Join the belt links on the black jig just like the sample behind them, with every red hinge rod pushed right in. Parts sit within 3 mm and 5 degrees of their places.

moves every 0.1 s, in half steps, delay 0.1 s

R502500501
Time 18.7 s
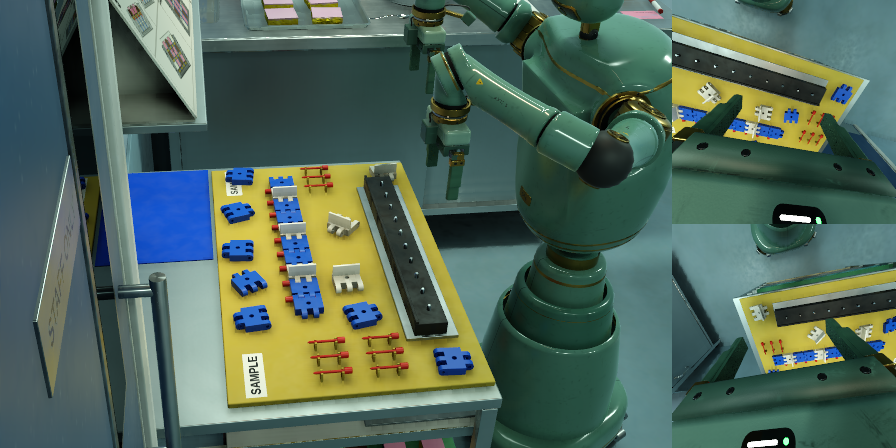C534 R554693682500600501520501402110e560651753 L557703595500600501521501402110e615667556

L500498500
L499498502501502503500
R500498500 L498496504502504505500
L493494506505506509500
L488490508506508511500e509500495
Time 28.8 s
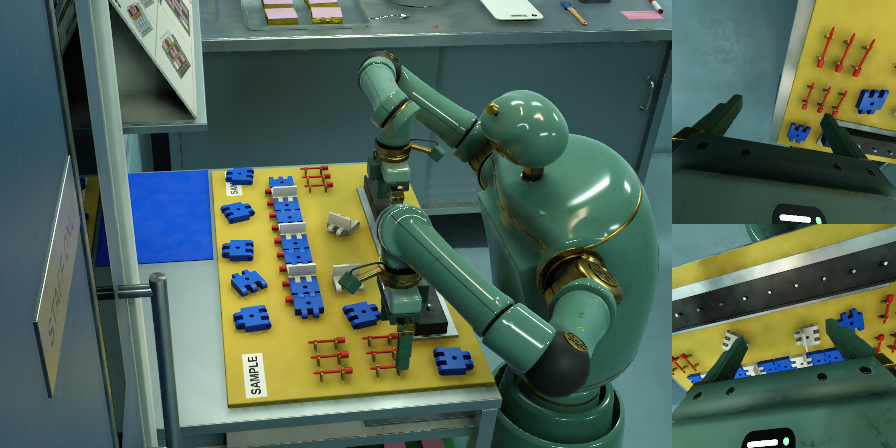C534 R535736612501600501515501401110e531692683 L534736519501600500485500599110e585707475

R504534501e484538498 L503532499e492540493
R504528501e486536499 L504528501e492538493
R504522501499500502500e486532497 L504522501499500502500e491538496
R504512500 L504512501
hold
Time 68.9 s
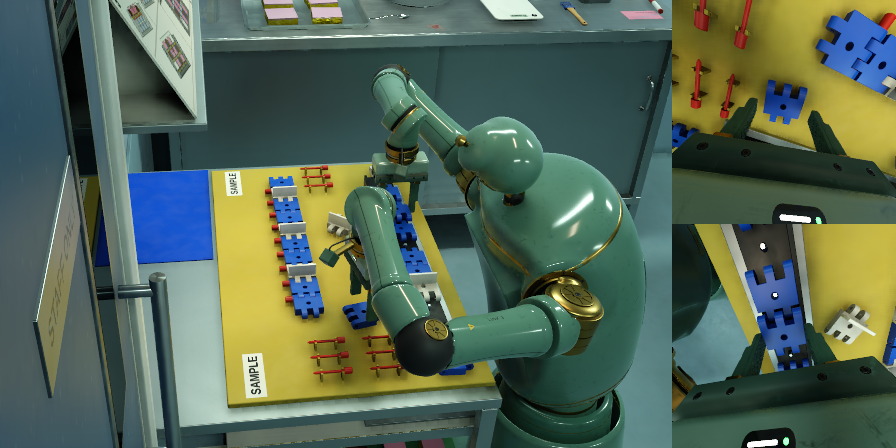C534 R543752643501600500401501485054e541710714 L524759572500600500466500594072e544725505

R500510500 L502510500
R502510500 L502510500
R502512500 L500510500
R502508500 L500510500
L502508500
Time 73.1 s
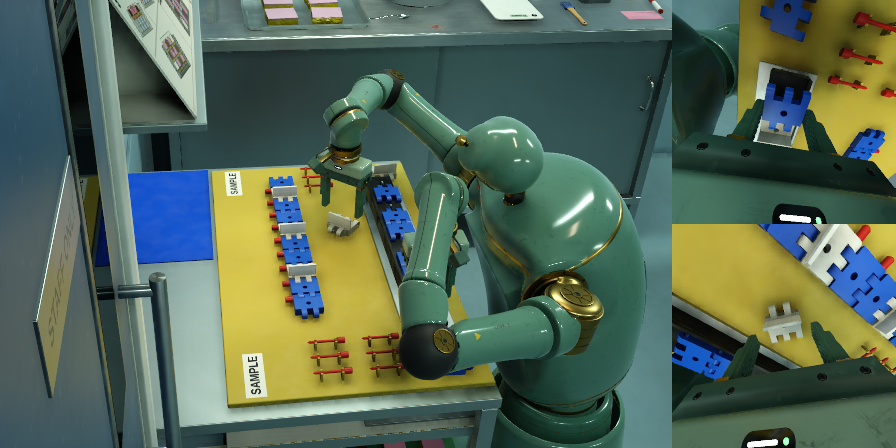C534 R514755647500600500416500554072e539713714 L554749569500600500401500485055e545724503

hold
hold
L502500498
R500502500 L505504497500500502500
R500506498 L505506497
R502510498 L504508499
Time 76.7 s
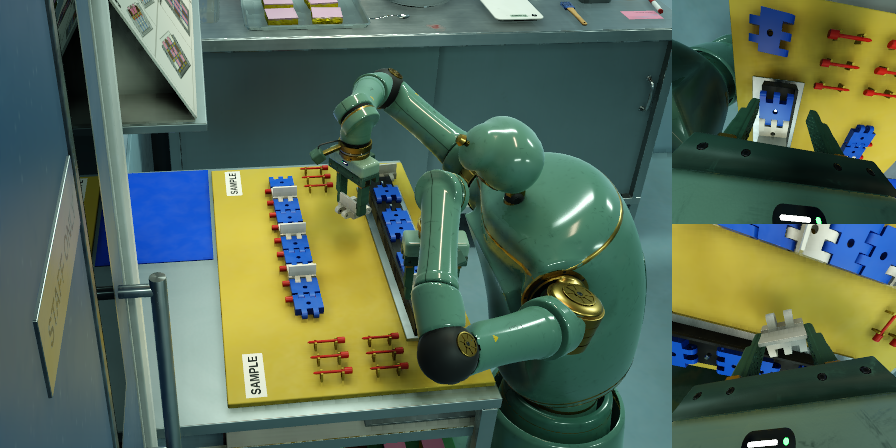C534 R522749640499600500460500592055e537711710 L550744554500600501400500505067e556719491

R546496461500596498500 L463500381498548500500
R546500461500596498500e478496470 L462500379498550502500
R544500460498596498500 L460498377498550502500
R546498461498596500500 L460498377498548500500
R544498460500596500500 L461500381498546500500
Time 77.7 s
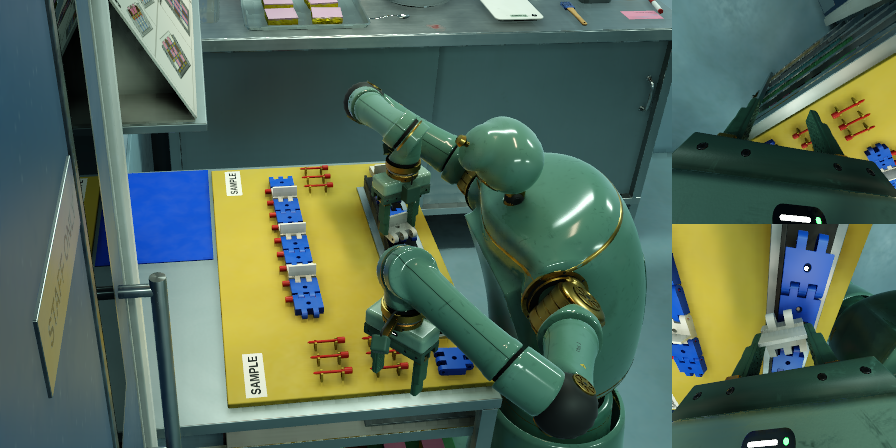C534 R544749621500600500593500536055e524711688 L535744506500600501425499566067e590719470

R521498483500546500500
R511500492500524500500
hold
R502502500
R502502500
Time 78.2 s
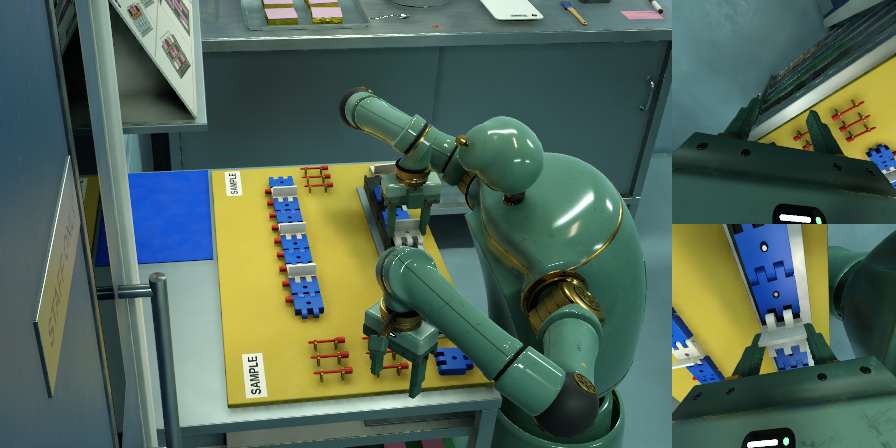C534 R547750618500600500599499515055e523711684 L534744506500600500425500566067e590719470

hold
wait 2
R500500500500502500500
R502502502502502502500
R502506502
R502508502502500502500
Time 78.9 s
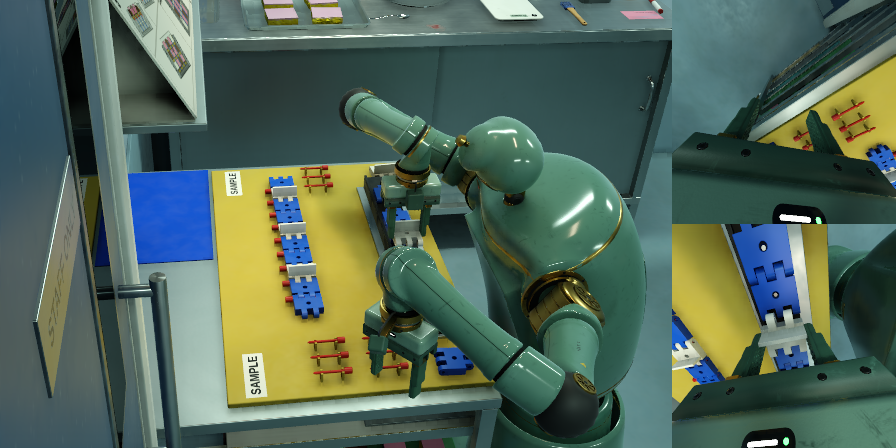C534 R547751618499600501599500515055e522712684 L534744506500600500425500566067e590719470

R502510502
R502512500
R502512500
R502510500
R500508500
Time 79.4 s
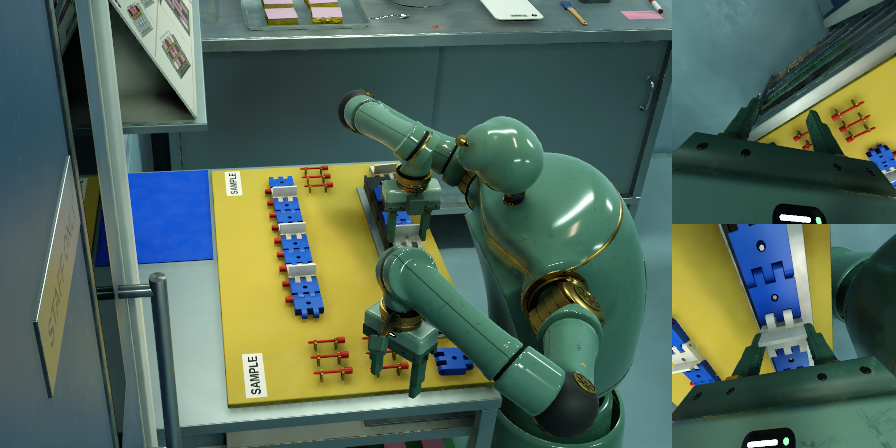C534 R547754618499600501599501515055e522713684 L534744506500600500425500566067e590719470

R500510500
R502508500
R502504500
hold
hold
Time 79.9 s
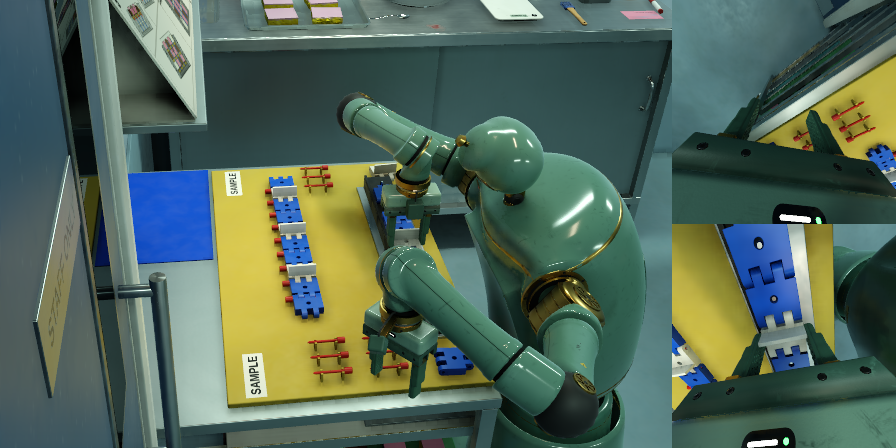C534 R547756618499600502599501515055e521714684 L534744506500600500425500566067e590719470

R500498500500500500515
R502498500500500500512
R502498502
R502486502
R502468500
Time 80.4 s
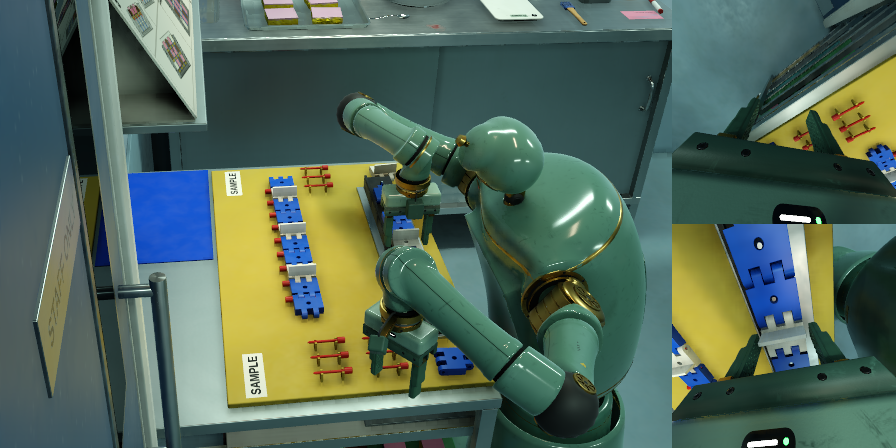C534 R547754619499600501599501515067e522714684 L534744506500600500425500566067e590719470

R502452498498500500500
R502446500498500498500
R502460500498500498500
R502480500
hold
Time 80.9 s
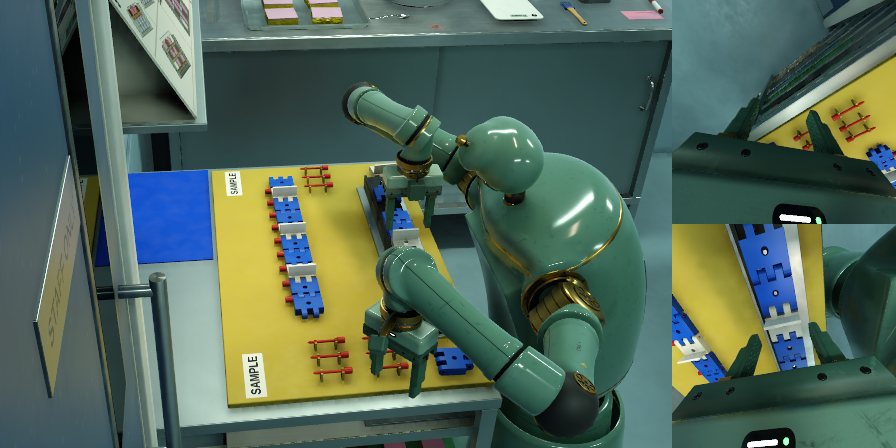C534 R547744618500600500599499515067e524708685 L534744506500600500425500566067e590719470

hold
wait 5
R500500500 B499499499
B494493497
R502500502 B486485494
B478476491
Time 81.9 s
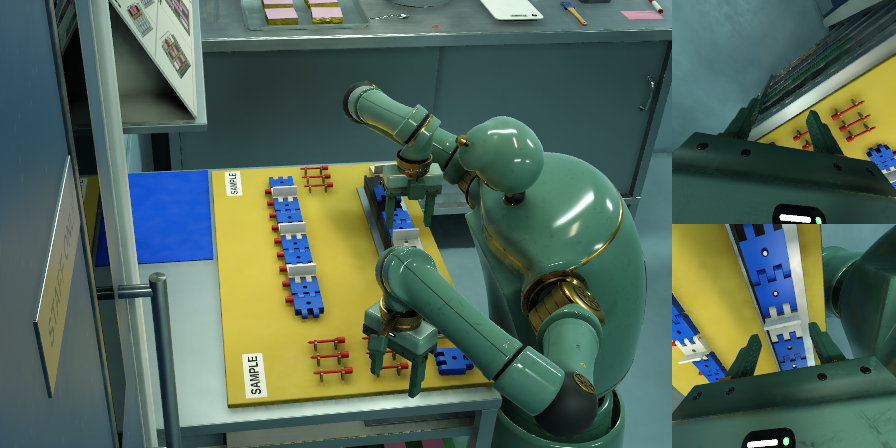C534 R549745622501600501599499514067e527708689 L535745510500600501426500567067e591719474

B471469488
B466463486
B462459484
B461457483
B461457483
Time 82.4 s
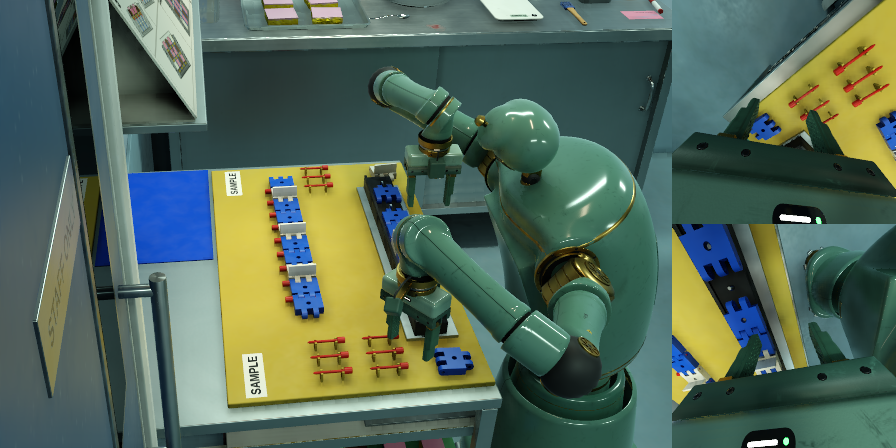C534 R563745646501600500600499509067e546708716 L544744534500600501429500570067e599719499

L502498500 B463460484
B467465486
B474471489
B482479492
B489488496
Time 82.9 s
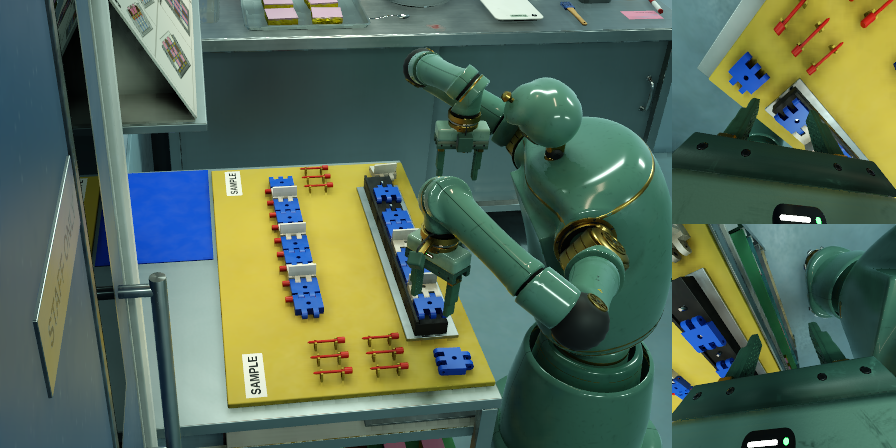C534 R579744670500600500600500504067e564708739 L555744560500600500432500574067e607719519

hold
hold
hold
hold
hold
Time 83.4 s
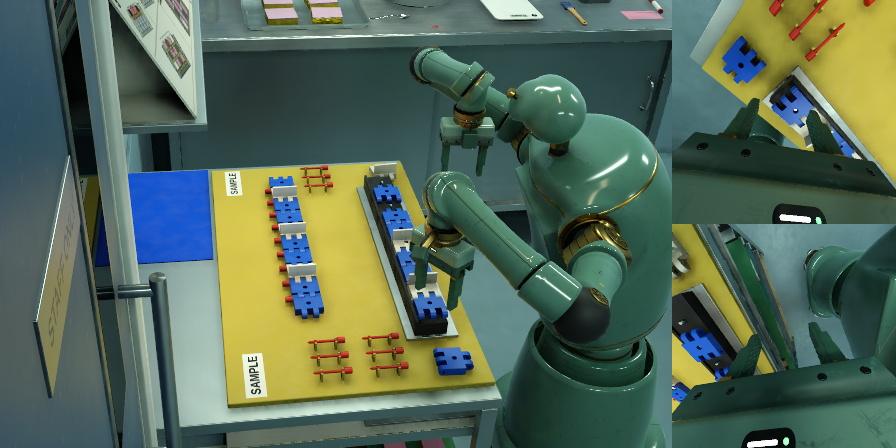C534 R581745673500600500600500504067e565708741 L556744562500600500433500574067e608719521

hold
hold
hold
hold
R502494500 L502492500
R504480500e510480502 L504478500e500488502
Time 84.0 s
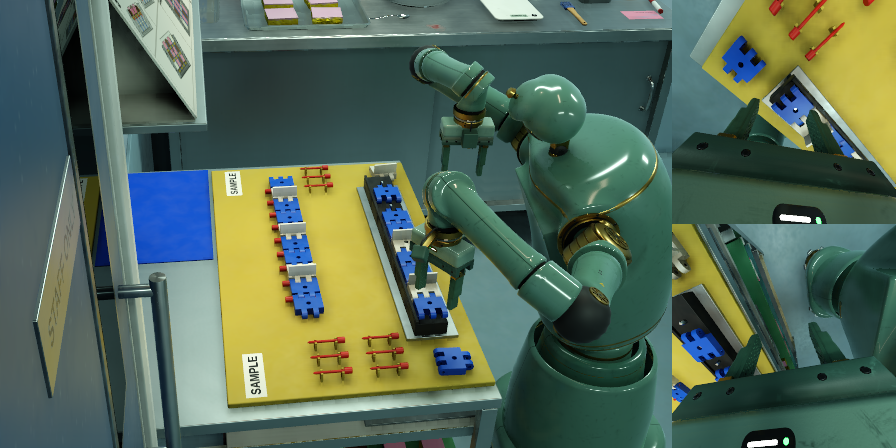C534 R580745672500600500600500504067e565708741 L556744562500600500433500574067e608718521

R506466500500500502500e518464503 L504466500500500502500e504474502
R504462500e520462505 L504462500e504468504
R500476500500500500500e512476505 L502476500500500500500e502478504
R494494500 L496496500500500498500
hold
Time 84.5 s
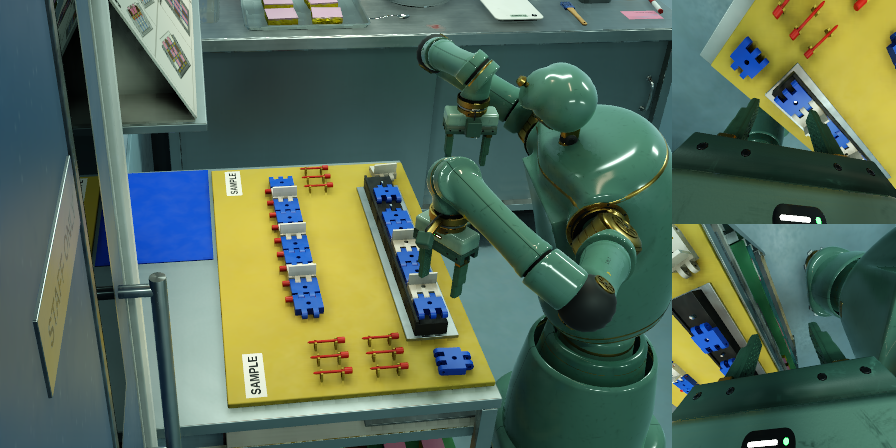C534 R581738672500600500600500504067e569701741 L557737562500600500433499574067e608713521

R502500500500500500500
hold
hold
R490498510500498500500 L505500488500510500500
R475498523500496500500 L511500472500526500500
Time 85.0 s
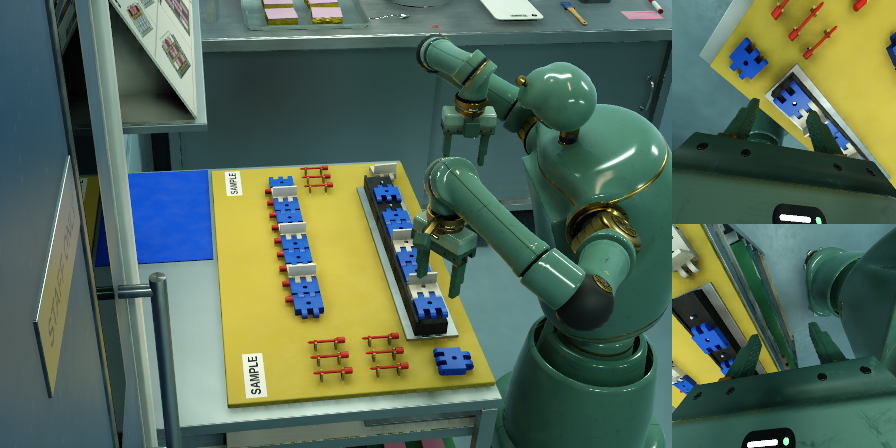C534 R580738673500600500600500504067e569701742 L556737561500600500435500576067e608713521

R450498544500492500500 L522502447500548500500
R429498559500490500505 L529508429498566500506
R413502572500488502500 L531526423498570498500
R405508578500486502500 L529546433498562498500
R400524582500486502500 L520564455500542500500
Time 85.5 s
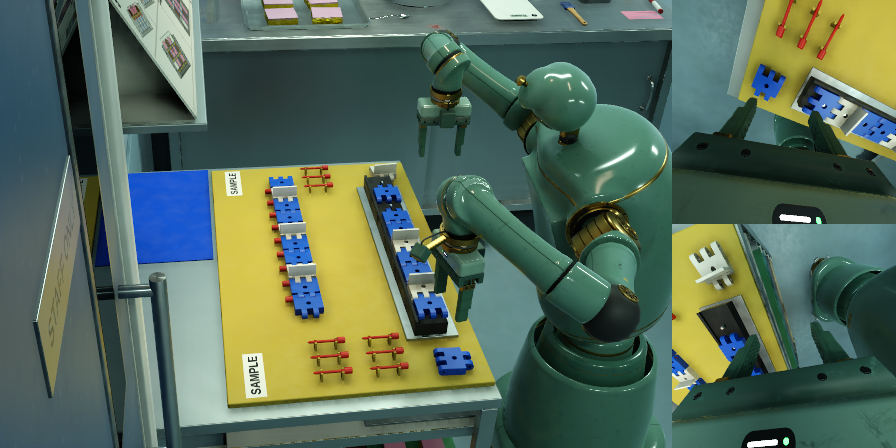C534 R563739686501600500599499513072e577704757 L562742546500600500476500597073e622718516

R404542582502486502500 L511570478500522500500
R415560572502488502500 L504560492
R429566559502490502500 L502542498
R456552536500494502500 L500520500
R479534519500496502500
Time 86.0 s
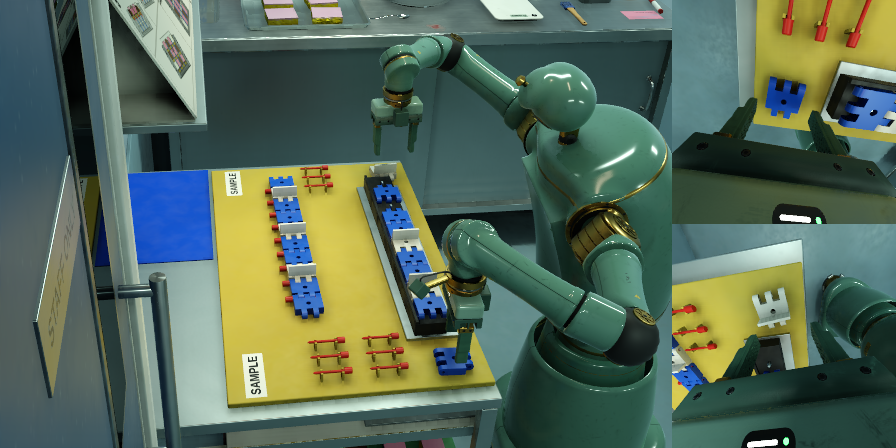C534 R542752705501600500597499523072e580712765 L564756542500600500491500600073e626725514

R494516506
hold
R500500500
hold
hold
R500508500 L502500500
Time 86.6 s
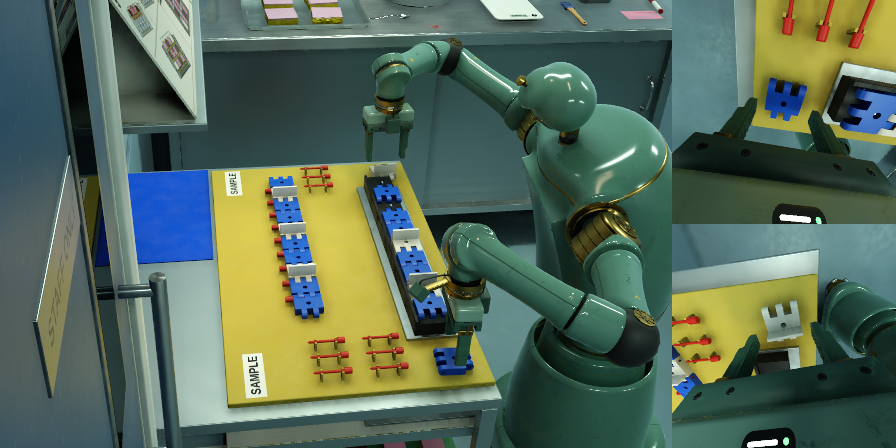C534 R540755706501600500597500525072e580713765 L564757542500600500491500600073e626725514

R500518498
R500534500500502500500
R500542500
R500538500
R500524500
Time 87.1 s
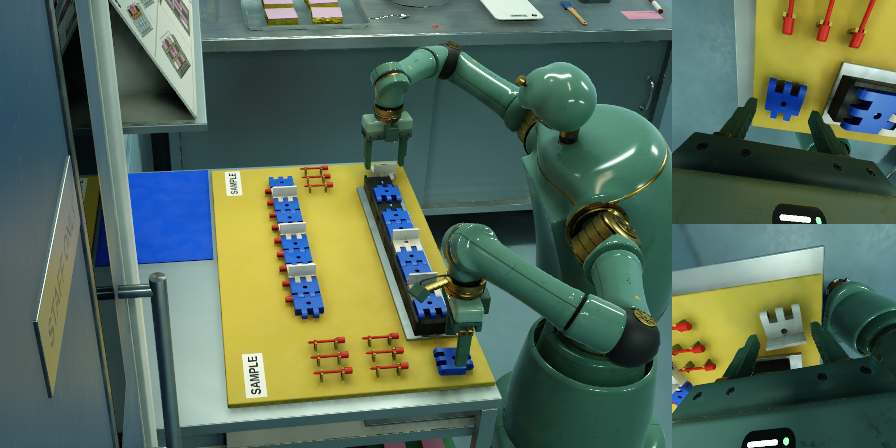C534 R540763706501600500597499524072e579717766 L564757542500600500491500600073e626725514

R502512500
hold
hold
hold
R500498500500500502470
hold
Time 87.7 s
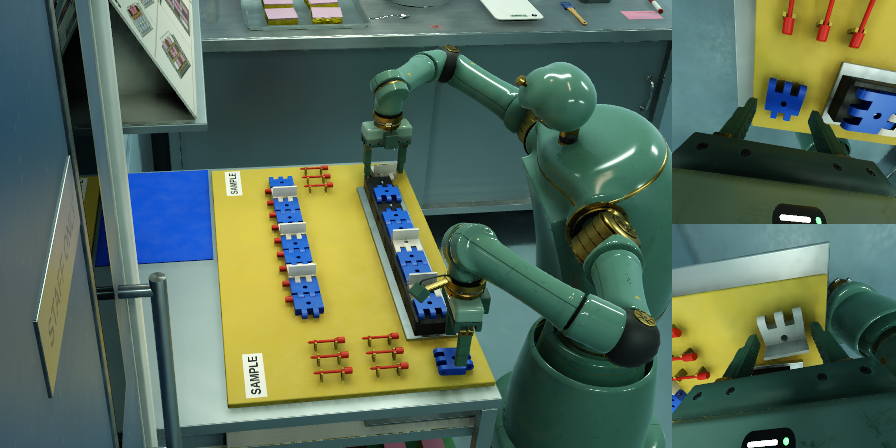C534 R540765706501600500597500524072e580718766 L564757541500600500491500600073e626725514

hold
hold
R502490500
R502476498500498500500
R502454492500486500500
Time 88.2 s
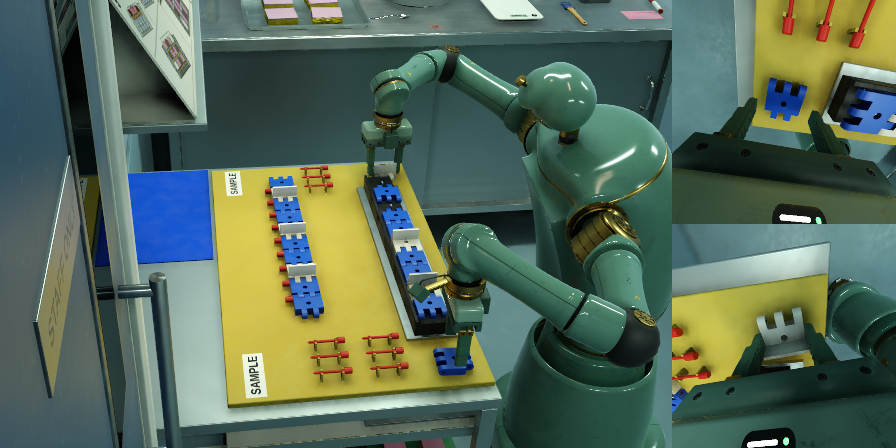C534 R540764706500600500597500524055e580717766 L564757542500600500491500600073e626725514

R501432482500468500500
R501432468500446500500
R502452456502424500500
R504476448502410500500
R502490446500406502500
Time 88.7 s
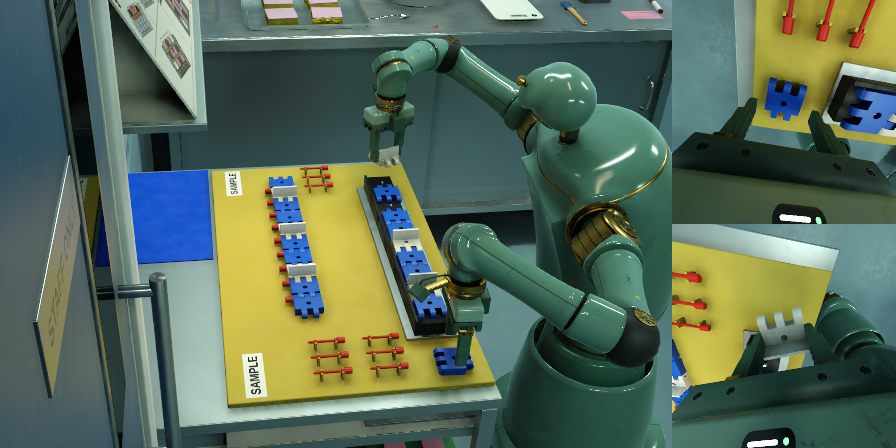C534 R540750698500600501577499564055e576708758 L564757541500600500491500600073e626725514

R502496446498404502500
R502498446498404500500
R502498444500404500500
R502500444500404502500
R502500446498404502500
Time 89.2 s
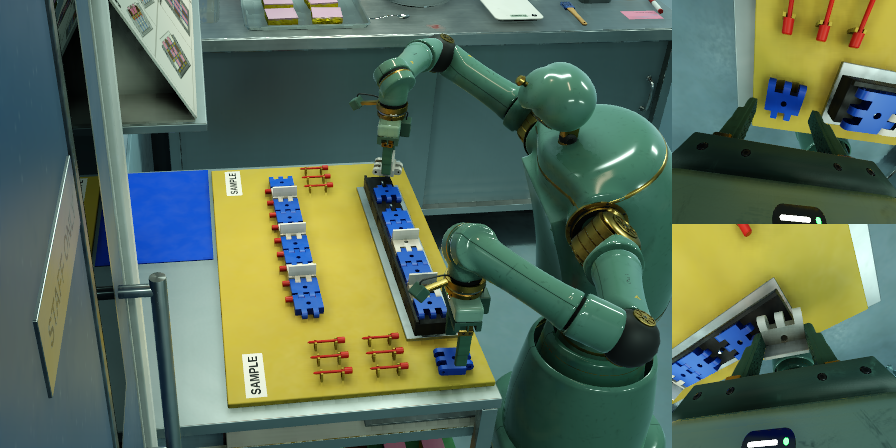C534 R540750682500600501491499600055e570704747 L564757541500600500491500600073e626725514

R502498446498404500500
R502498446498404500500
R502498446498406502500
R504498446498406502500
R504498444500404502500
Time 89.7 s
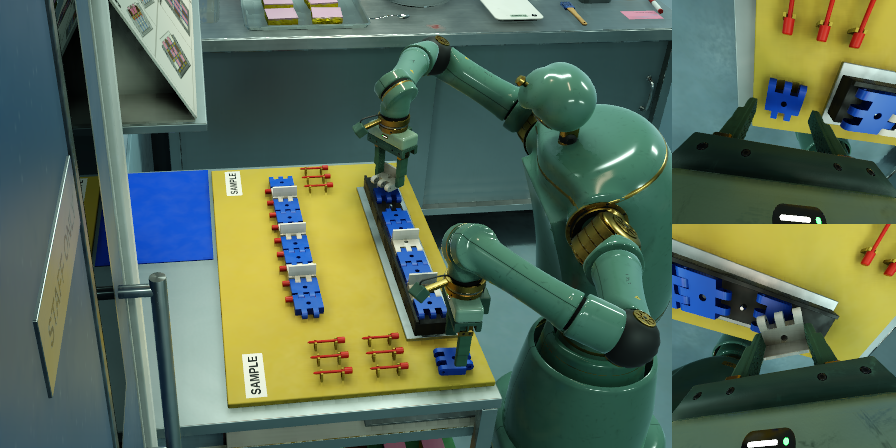C534 R541750668500600500418500557055e566701736 L564757542500600500491500600073e626725514

R502498446500406500500
R502498450500412500500
R502500460498426500500
R503500472498450500500
R501500486498472500500
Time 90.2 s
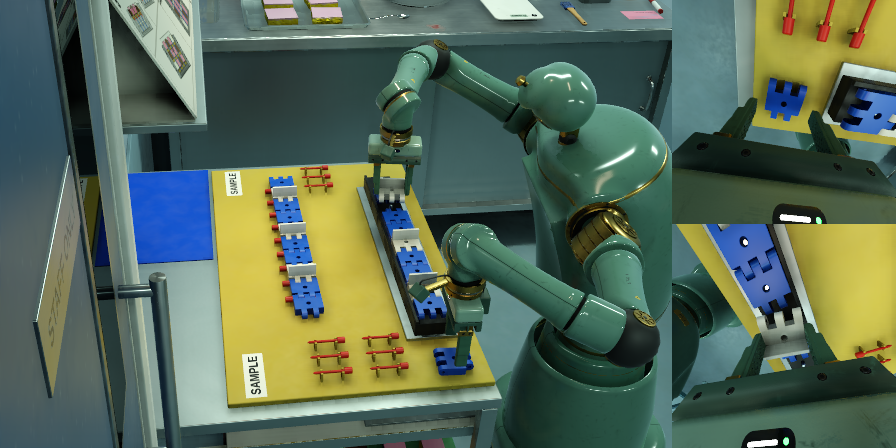C534 R541750656501600500400501490055e564699725 L564757541500600500491500600073e626725514

R500500494500488500500
R502502500
R502502500
hold
hold
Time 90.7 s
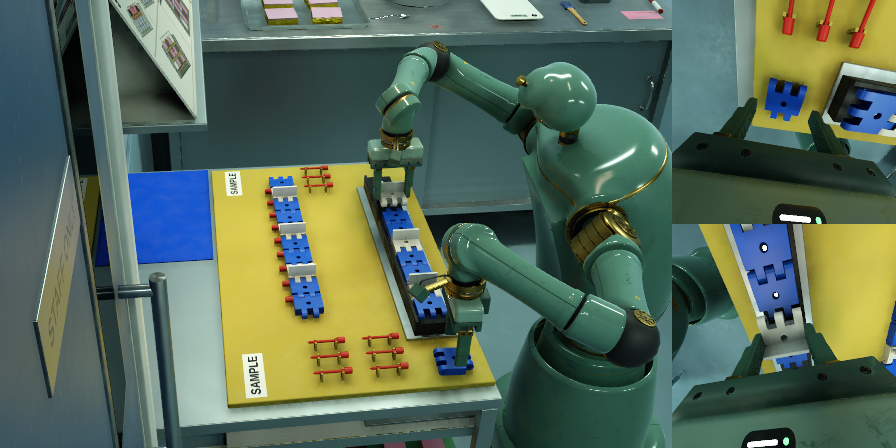C534 R541750655501600500401501485055e564699724 L564757541500600500491500600073e626725514

hold
R502500500500500502500 L502500500500502500500
R500504500502502504500 L500502502
R500508500 L500506502
R500510500 L500508502
R502510500 L502510500
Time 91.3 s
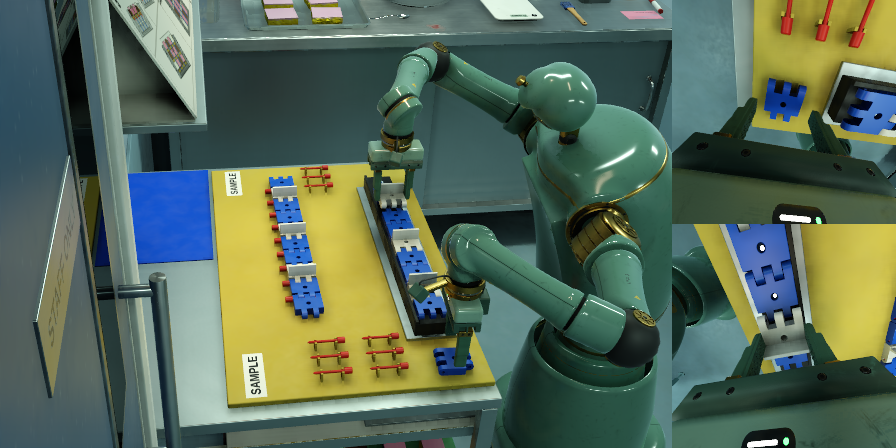C534 R541752655499600501401499486055e564700724 L564758542500600500492500600073e626725514

R502508500 L502508500
R502510500 L502508500
R500510500 L502508500
R500510500 L500510500
R500510500 L500510500
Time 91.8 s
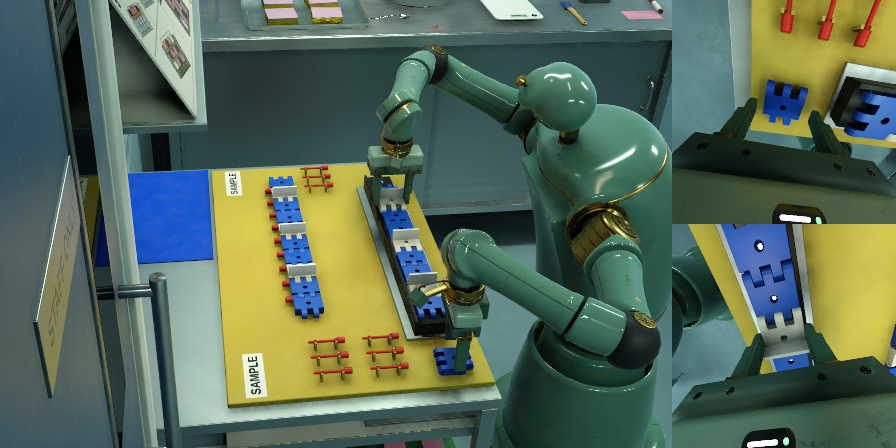C534 R541755655499600501401500486055e563701724 L564761542500600500492500600073e627726513

R500508502 L502510500
L502508500
L500508500
R500500500 L500508502
hold
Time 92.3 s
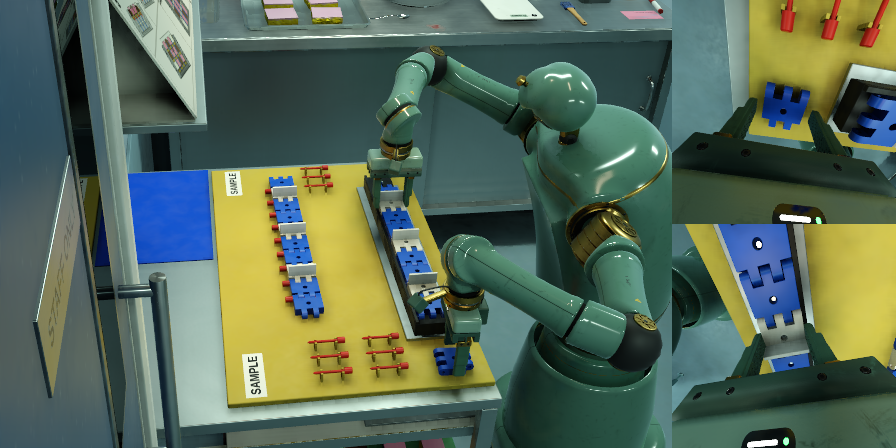C534 R541756655500600501401500486055e563702724 L564763542500600500492500600073e628727513

L502502500
hold
hold
hold
R500500500500500500514 L500498500500500500470
R500500500500500500512
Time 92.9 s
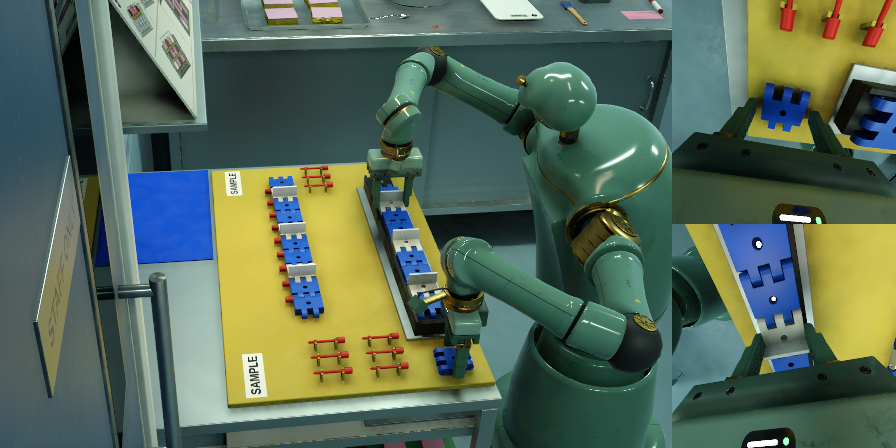C534 R541756655500600501401500486055e563702724 L564764542500600500492500600073e628727513

hold
hold
R502490500 L502490502
R502476500 L502476502
R502460500 L499452512500496500500
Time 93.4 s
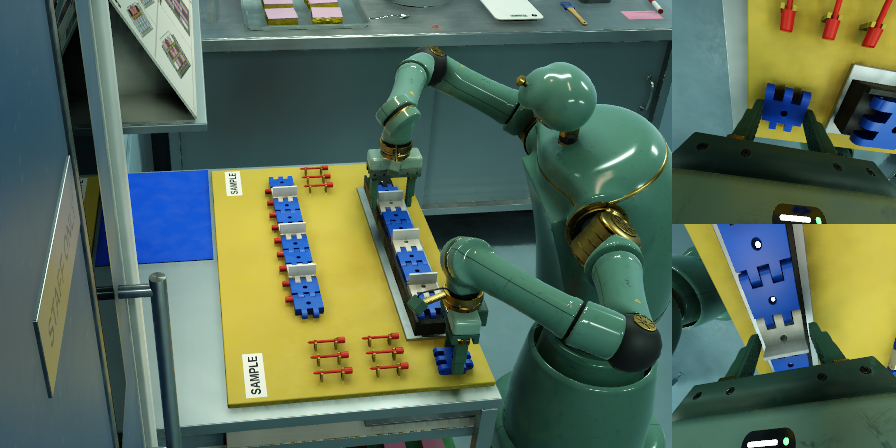C534 R540755655500600501401500486067e563701724 L564763542500600500492500600055e627726513

R502446500 L495426532500490500500
R498452508500506500500 L487416562498480500500
R491474522500514500500 L482424591500470500500e435446525
R476492543500532500500 L479446611500462500500e427448533
R459498570500554500500 L477472623502460502500
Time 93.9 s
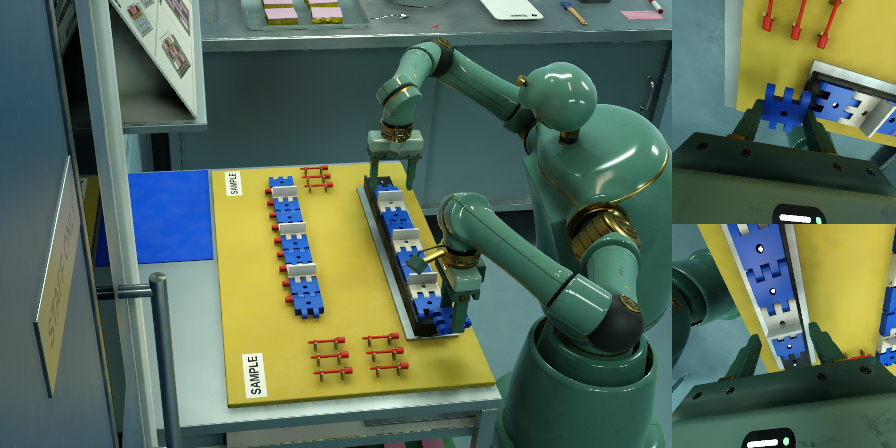C534 R539745658500600501400500493067e566696726 L561745556500600500475500597055e613715519

R446500592500570500500 L477492627502458502500
R440500604500580500500 L477500629502458500500
R437498607500584500500 L477500629502456500500
R435498609500586500500 L477500629502456500500
R435500609500584500500 L479500627504458500500
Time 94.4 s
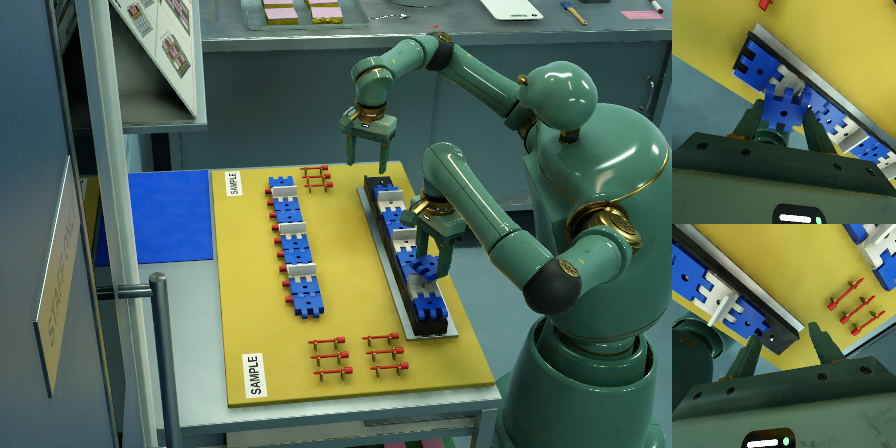C534 R524745683500600500418500557067e569699740 L554742589500600499440501580055e589711535

R435500611500586500500 L479502627504458502500
R440500604502580500500 L477502627502458502500
R448500590502570502500 L477500627502456500500
R461498566502552502500 L477500629502456500500
R476498541502532502500 L477502629502456502500
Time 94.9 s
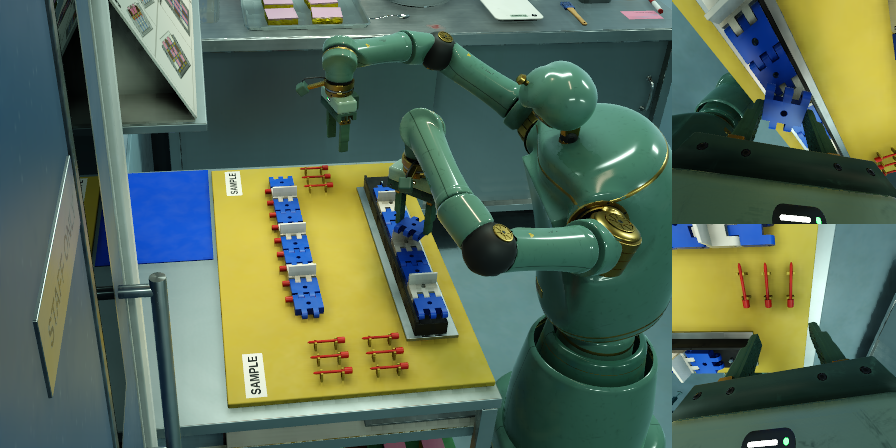C534 R508745711500600500478500598067e570702746 L548742626501600499412501547055e570711561

R489498518500514500500 L477500627502458502500
R498498506500504500500 L477500627502458502500
L475500627502456502500
L475500627502456502500
L477502623502458502500
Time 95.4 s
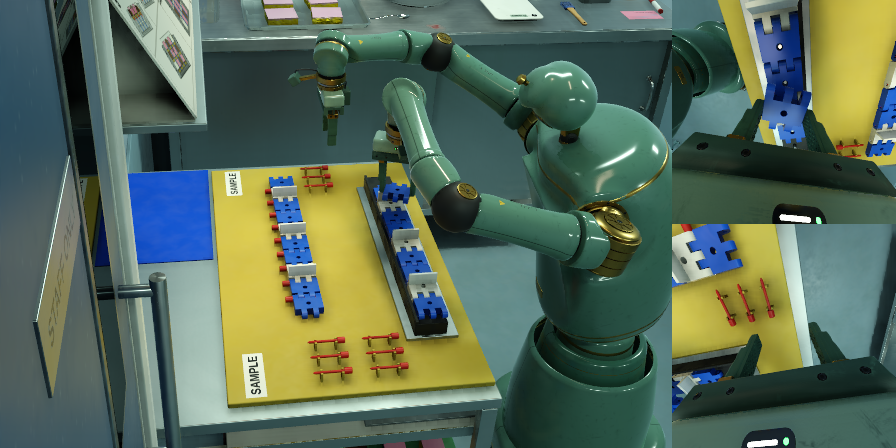C534 R506745713500600500485500599067e570702745 L541742659501600499401501510055e564710595

L479506615500462502500
L482516595500468502500
L487532564502478502500
L492536536502488502500
L495528512502494502500
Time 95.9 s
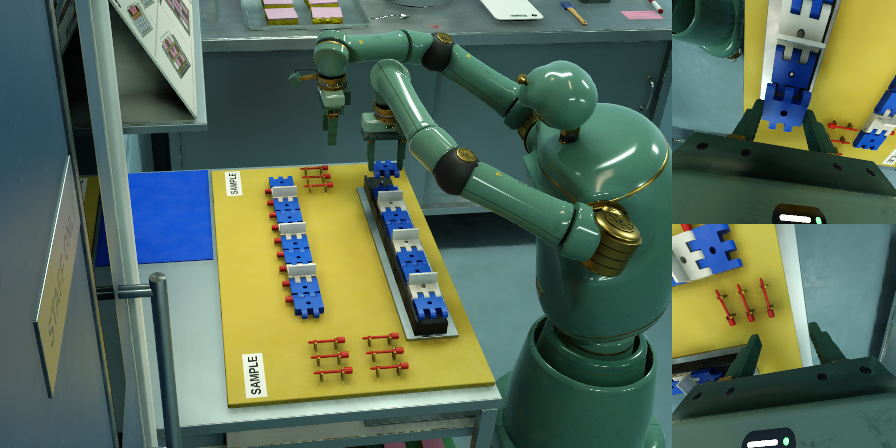C534 R506745713500600500485500599067e570702745 L538747680501600499401501487055e569712618

L498516502
hold
hold
hold
hold
L502498496
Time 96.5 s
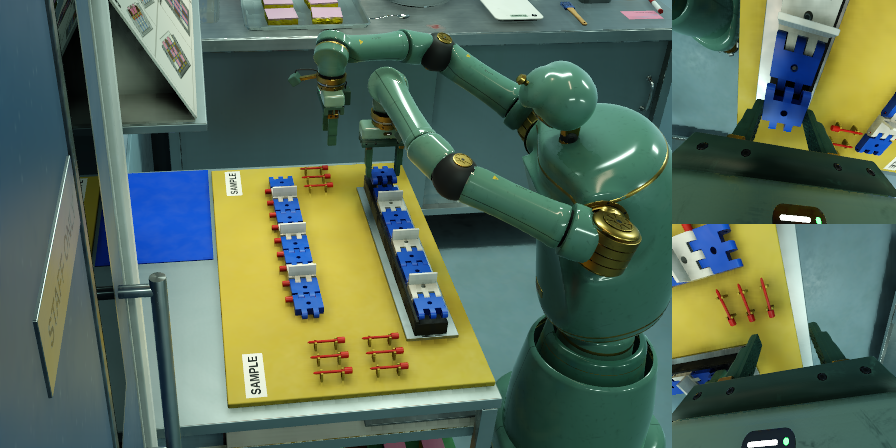C534 R506745713500600500485500599067e570702745 L537750680500600500401500485055e568714618

hold
L502498494500502500500
L500502496
L500506496
L502508498
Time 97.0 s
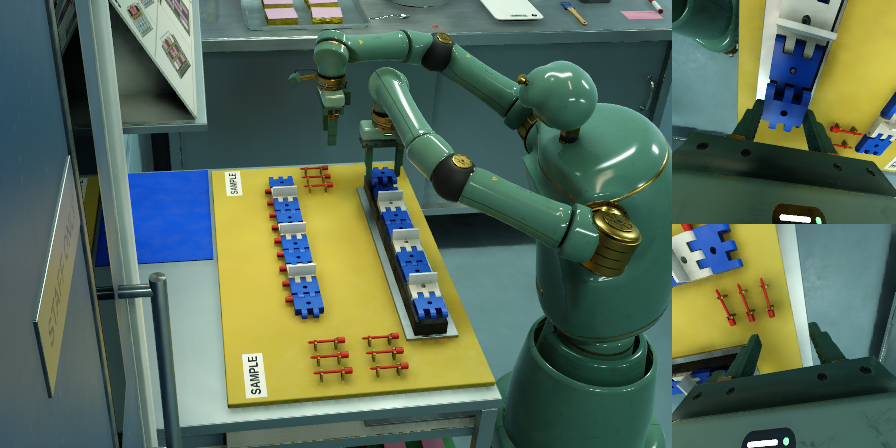C534 R506745713500600500485500599067e570702745 L537750679500600500401500486055e568714617

L502510500
L502510500
L502510500
L502510500
L502510500
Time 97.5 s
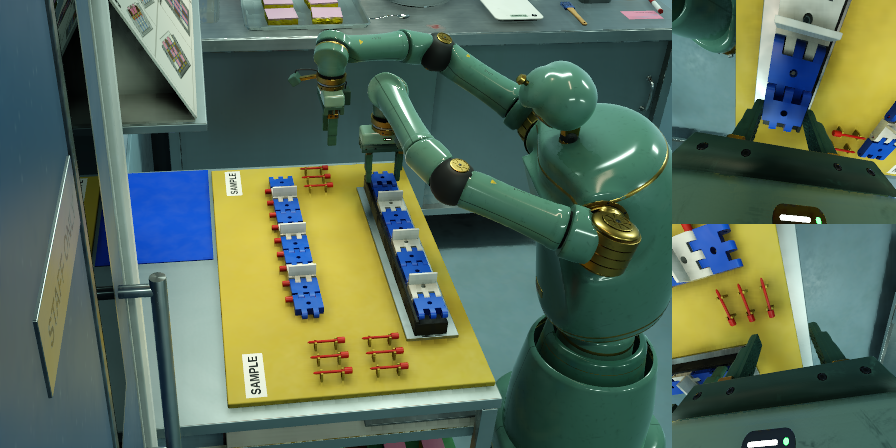C534 R506745713500600500485500599067e570702745 L537754679500600500401500486055e567717616

L502506500
hold
hold
hold
R503498484
R503498466500500500460
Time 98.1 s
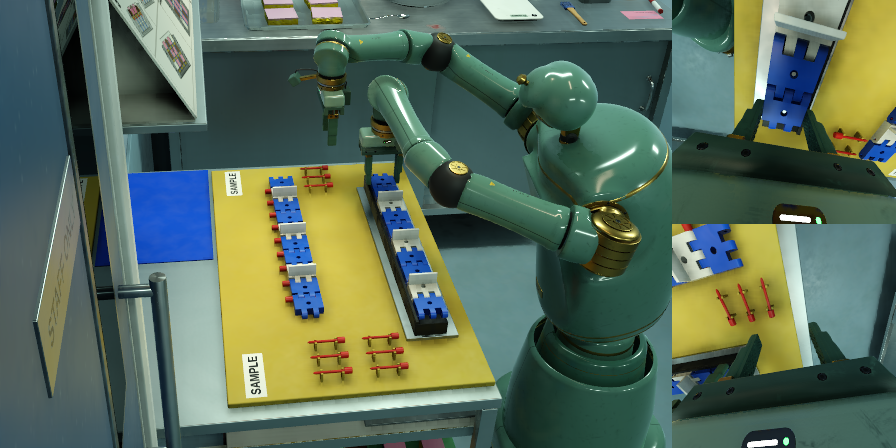C534 R507745712500600500485500599067e570702745 L537754679500600500401500486055e567717616

R507502434500500500460
R508510408500500500471
R510528402
R510546414
R506550442
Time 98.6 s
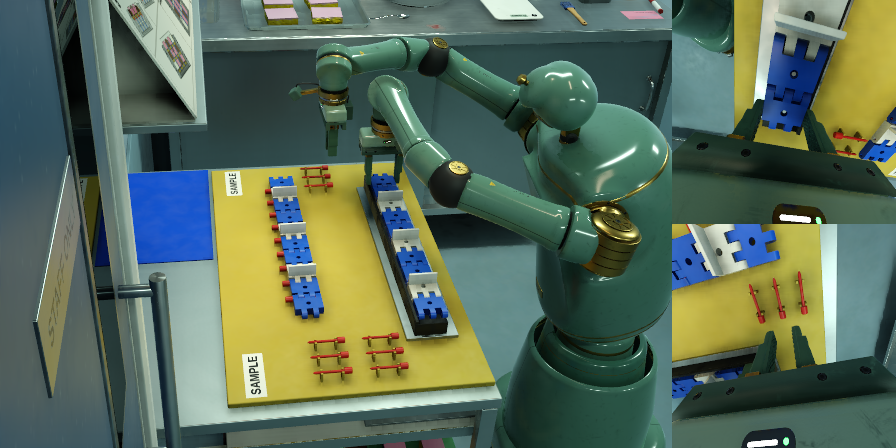C534 R508749693500600500485500599023e565704736 L537754679500600500401500486055e567717616

R503544470
R502528490500502502500 L502502500
R502512498
hold
hold
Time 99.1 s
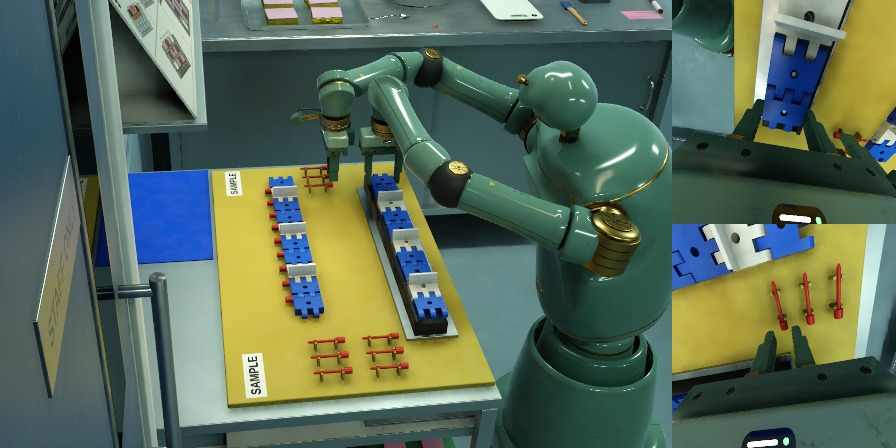C534 R509758687500600501485499599023e563708735 L537754679500600500401500486055e567717616

hold
L502498500500500500500
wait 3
L502498500500500500514
L502500500500500500512
hold
hold
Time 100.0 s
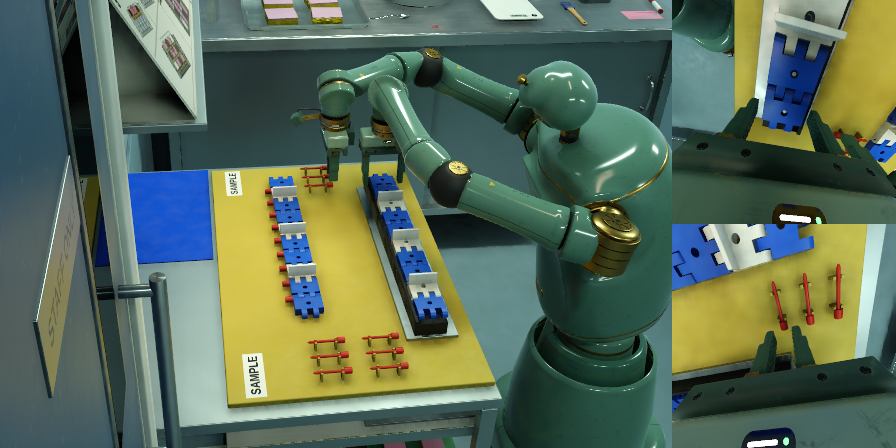C534 R509758687500600501486499599023e563708735 L537754679500600500401500486067e567717616

L500498500
L500486500
L502474498
L501460488498504502500
L495454472498510502500
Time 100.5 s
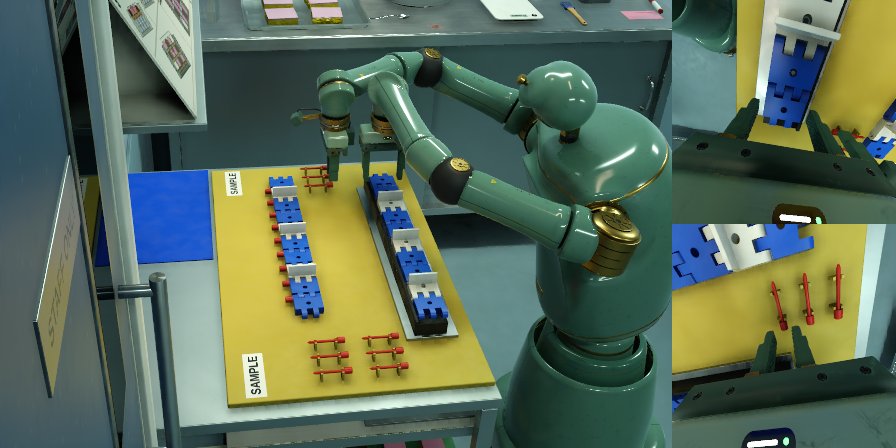C534 R509758687500600501486499599023e563708735 L537750679500600500401500487067e567714616

L490464442500520500500
L486484411500530500460
R500500498 L479496387500538500460
L477498379500542500465
L479498373500544498500
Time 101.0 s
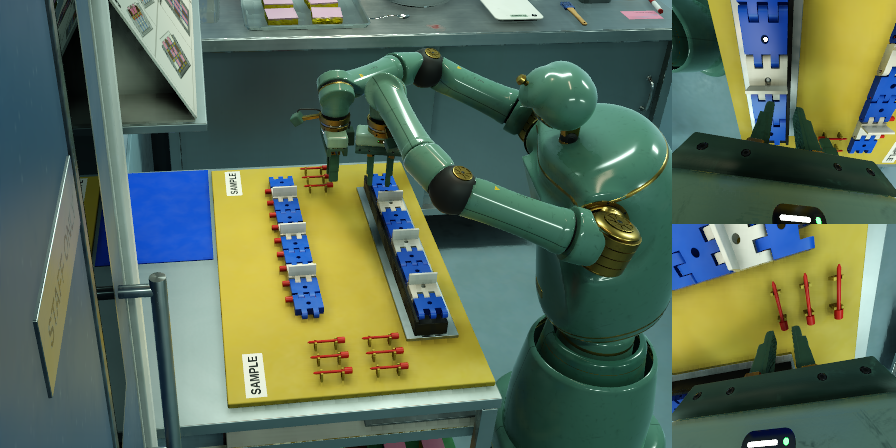C534 R508758687500600500485499599023e563708735 L532745652499600500402499518023e564710593

L479500371498546498500
L477500371498546500500
L477500373498544500500
L479500373498544500500
L479500371498544500500e532498413
